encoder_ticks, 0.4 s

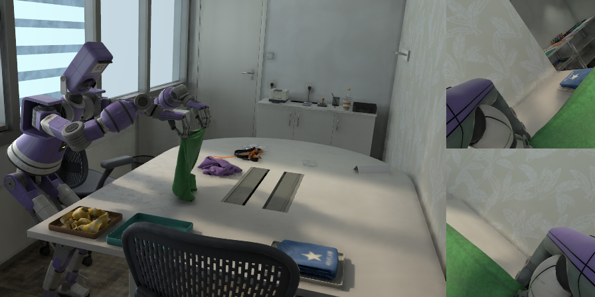R joints 115 34 -55 82 54 -61 24, 722 -117 338, 40 15 -91, 85 30 42, 0, tips 10 40 124, 19 51 126, 3 52 127, -13 47 122. L joints 119 37 -62 81 60 -56 23, 724 128 336, 39 -15 -91, -85 32 -42, 0, tips 16 -40 126, 19 -53 126, 5 -49 127, -12 -47 122. Torso joints 332. Base. Camera 1395 -1856 782, -27 93 -26, 96 29 6
3358,2431,1419,2980,2667,1354,2319,0,10,40,124,19,51,126,3,52,127,-13,47,122,3399,2465,1345,2966,2734,1407,2304,0,16,-40,126,19,-53,126,5,-49,127,-12,-47,122,332,0,0,2048

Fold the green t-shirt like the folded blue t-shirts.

3424,2384,1451,2851,2720,1414,2209,0,17,63,114,20,36,119,5,41,121,-12,48,122,3455,2413,1382,2838,2783,1460,2195,0,18,-70,114,19,-35,119,5,-40,122,-12,-47,122,335,0,0,2048
